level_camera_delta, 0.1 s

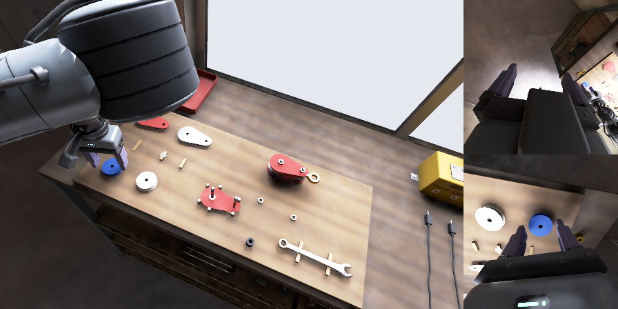R -260 581 366, 0 100 0, -100 0 4, 60. L -654 283 581, 0 100 0, 100 0 5, 94. Camera 632, 7 82 57, 100 -9 0

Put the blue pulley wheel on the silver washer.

R500502500
